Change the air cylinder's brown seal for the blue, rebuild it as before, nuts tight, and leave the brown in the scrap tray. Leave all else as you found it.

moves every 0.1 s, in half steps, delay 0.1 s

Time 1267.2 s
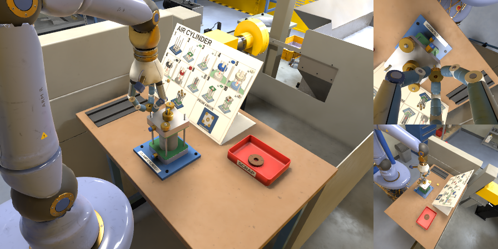C539 R478616406500600500418500557020t500482645i516509645m485509645e444525337

R504500502
R504502502
R502502500m522487486
hold
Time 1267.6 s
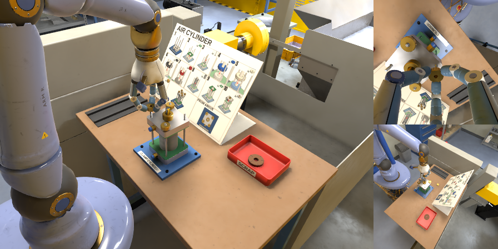C539 R479616406500600500418500557020t500482645i516509645m485509645e444526338

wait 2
R500500500
R500502502
R500504502
R500504500
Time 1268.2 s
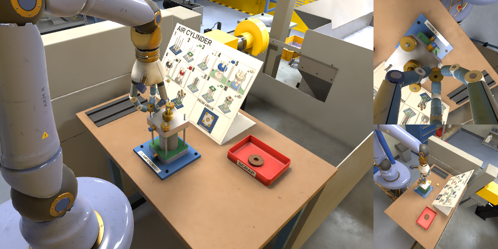C539 R478617406500600500418500557020t500482645i516509645m485509645e444526338

R498504500
R498506500m521487487
R500508500
R500496500
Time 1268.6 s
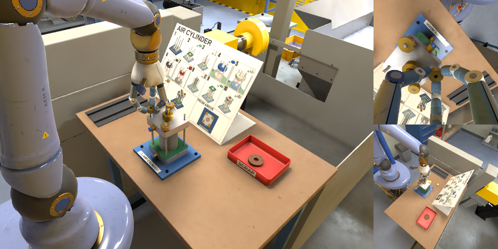C539 R478618406500600500418500557020t500482645i516509645m485509645e444526339

hold
hold
R502500502
hold
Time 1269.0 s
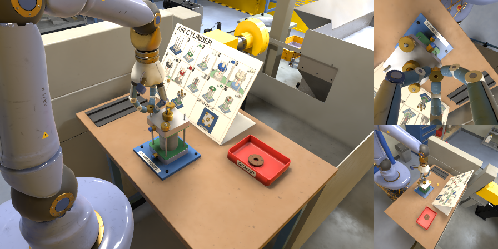C539 R478617406500600500418500557020t500482645i516509645m485509645e444526338

R500500500
hold
R500502500
R500506500
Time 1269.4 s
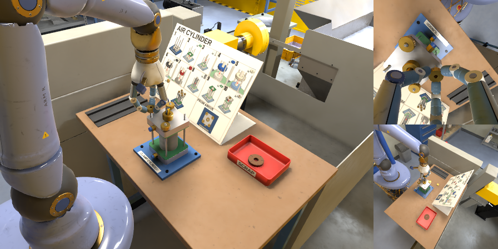C539 R478617406500600500418500557020t500482645i516509645m485509645e444526338

R500508500
R500506500t501521488i475483482m520487487
R500504498
R500504498
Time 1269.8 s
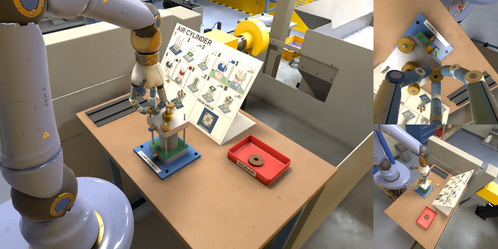C539 R478619406500600500418500557020t500482645i516509645m485509645e445526339

R500504500
R500504502
R500504500
R500504500
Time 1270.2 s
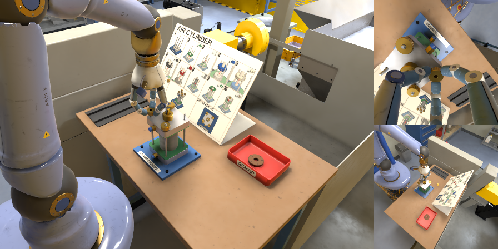C539 R478620406500600500418500557020t500482645i516509645m485509645e445526339

R500504500
R500504500
R500506498t501522488m521487487
hold
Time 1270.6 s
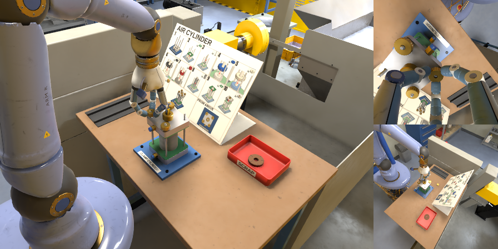C539 R478621406500600500418500557020t500482645i516509645m485509645e445526339

R502504500
R500500500
hold
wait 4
R502500500500538500500t501521488m520487488
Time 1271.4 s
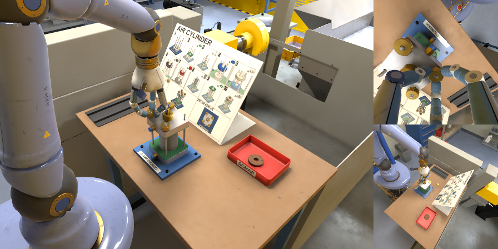C539 R478621406500600500418500557020t500482645i516509645m485509645e445526339

R502502500500576500500
R500502500500592500500t501521488i476483483m519487488
R500500500500594500500
R500500502500592500500t501521488i475483482
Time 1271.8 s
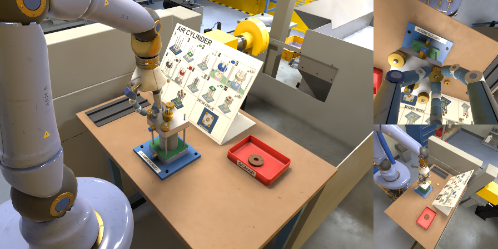C539 R478621406500600500460500592020t500482645i516509645m485509645e445526340

R502500502500584500500
R502500502500552500500
hold
hold
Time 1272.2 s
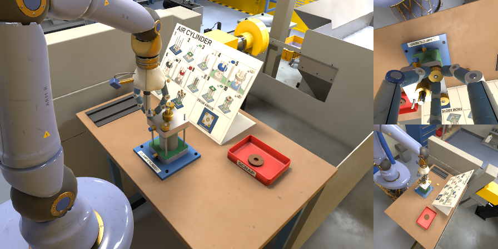C539 R478621406500600499508501600020t500482645i516509645m485509645e445526340

hold
R500500500500500500500
hold
Rt501522487i474482481
Rt501522487
Rt501514493i484489490m512492493
Rt500502499i497498499m502499499
Rt500499500i501500500m499500500
Rt500499500i501501500m499501500
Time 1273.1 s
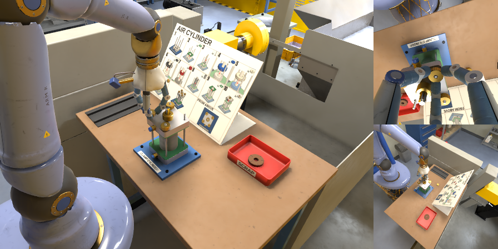C539 R478621406500600499508501600024t500480645i517510646m483510646e445526340

Rt500499500i501501500m499501500
Rt500498500i502501500m498501500
Rt500497500i502501500m498501500
hold
Ri502501500m497501500
Rt500498500i502501500m497501500
R500500500500486500500t500498501m497501501
R500502500500450500500t500498501i502501501m498501501
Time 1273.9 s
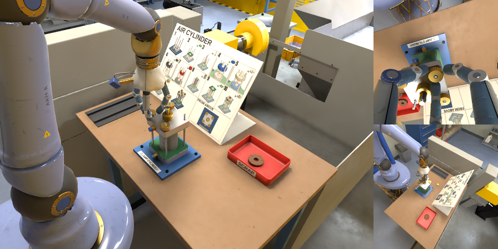C539 R478621406500600499507501600032t500476646i521512646m479512646e445526340

R502502500502420500500
R502500500502408500500
R500498500500406498500
R500498500500408498500
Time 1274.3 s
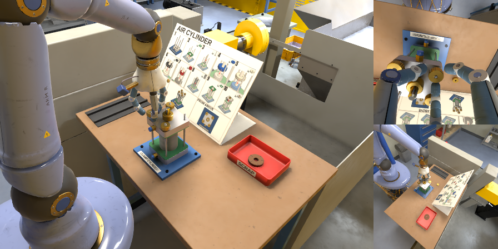C539 R478621406500600500449500586035t500474646i522513647m478512647e445526339

R500500500500426500500
R500500500500460500500
hold
hold
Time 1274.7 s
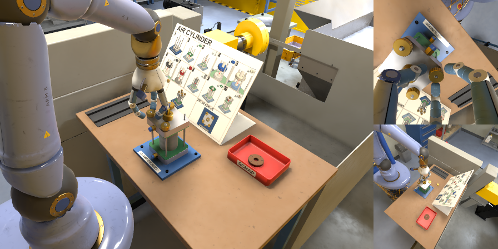C539 R478621406500600500417500556035t500474646i522513647m478512647e445526339

Rt500501500i498499500m502499500
Rt500505500i495497500m504498500
Rm505498500
Rt500505500i496498500m504498500
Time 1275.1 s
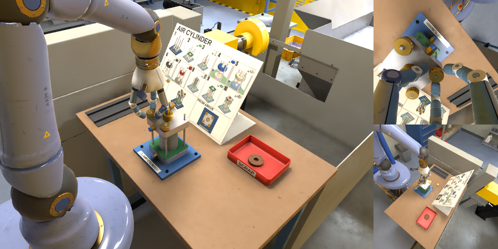C539 R478621406500600500417500556028t500478646i519511647m481511647e445526339

Rt500507498i491495496m509495496
Rt500515493i480488488m519489489
R500500500500502500500t500511495i484491491m514492492
R500498500500532500500t500509496i487492493m512493494
